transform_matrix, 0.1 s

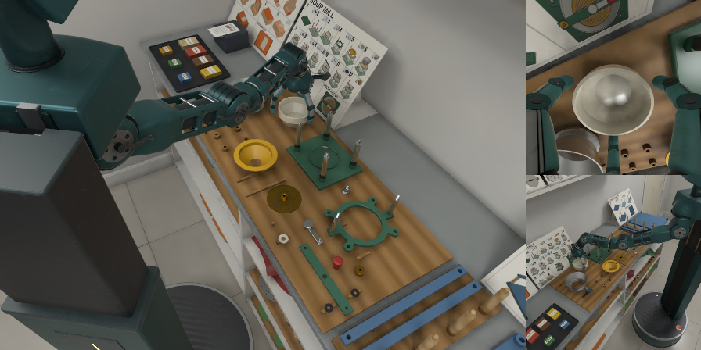R 645 -317 61, 0 0 -100, -96 29 0, 128, tips 0 -73 153, 62 36 152, -62 36 152. Base. Camera -348 -338 864, 65 8 -76, 13 -99 0
matrix: -0.285 -0.958 0.000 0.645 -0.958 0.285 -0.004 -0.317 0.004 -0.001 -1.000 0.061; gripper: 0.128; thumb: 0.000 -0.073 0.153; index: 0.062 0.036 0.152; middle: -0.062 0.036 0.152
base: 0.000 0.000 0.000

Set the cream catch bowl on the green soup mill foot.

matrix: -0.285 -0.958 0.000 0.645 -0.958 0.285 -0.004 -0.317 0.003 -0.001 -1.000 0.061; gripper: 0.109; thumb: 0.000 -0.065 0.153; index: 0.052 0.030 0.152; middle: -0.052 0.030 0.152
